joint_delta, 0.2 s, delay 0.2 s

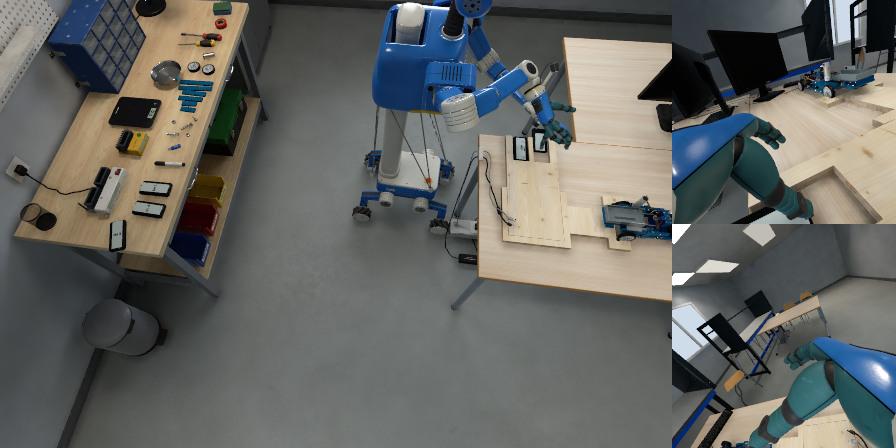R joints 3 125 22 144 -117 95 11, 463 -357 532, 93 -9 -35, -14 -98 -12, 96, tips 15 -12 123, 21 106 124, 4 106 125. L joints 29 12 -44 83 0 -46 70, 620 -70 54, 20 -46 -87, -98 -6 -19, 87, tips 13 4 124, 21 -97 125, 4 -97 125. Torso joints 636. Base. Camera -50 -1328 1618, -13 40 -91, 98 21 -5

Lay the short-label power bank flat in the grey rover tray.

R500499500500500500500500 L514532489572531287425501t502500500i500500501m500500500 B500500500
